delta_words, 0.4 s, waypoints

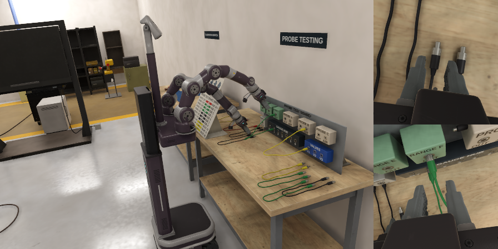R 475 597 1768, 54 84 11, 20 0 -98, 28. L 372 824 1909, 51 84 16, 30 0 -95, 28. Base. Camera 867, -4 35 93, 99 10 0

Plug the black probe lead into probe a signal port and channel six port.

L right 11 down 19 away 3 tipaway 0
